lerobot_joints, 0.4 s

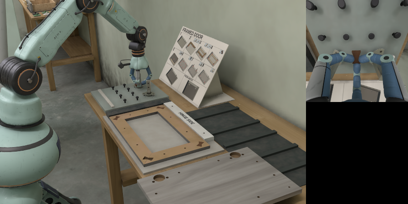R joints -24 40 84 -5 49 -31, 506 233 34, 0 0 -100, 53 85 0, 11, tips 0 -16 132, 11 7 133, -10 6 132. Torso joints 255. Base. Camera -71 -1340 699, 34 84 -41, 92 -40 -5
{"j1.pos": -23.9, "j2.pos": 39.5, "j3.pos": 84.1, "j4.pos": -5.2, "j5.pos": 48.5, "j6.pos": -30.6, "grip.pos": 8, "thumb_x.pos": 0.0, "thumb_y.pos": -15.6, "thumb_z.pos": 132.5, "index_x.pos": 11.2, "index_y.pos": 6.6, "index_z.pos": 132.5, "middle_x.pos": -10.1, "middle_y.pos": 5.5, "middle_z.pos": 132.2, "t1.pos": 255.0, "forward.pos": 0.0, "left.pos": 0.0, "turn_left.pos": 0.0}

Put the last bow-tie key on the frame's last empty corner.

{"j1.pos": -25.8, "j2.pos": 32.6, "j3.pos": 95.9, "j4.pos": -6.0, "j5.pos": 43.7, "j6.pos": -27.9, "grip.pos": 0, "thumb_x.pos": 0.0, "thumb_y.pos": -12.6, "thumb_z.pos": 130.8, "index_x.pos": 7.2, "index_y.pos": 3.6, "index_z.pos": 128.5, "middle_x.pos": -7.1, "middle_y.pos": 3.5, "middle_z.pos": 130.2, "t1.pos": 255.0, "forward.pos": 0.0, "left.pos": -0.1, "turn_left.pos": 0.0}
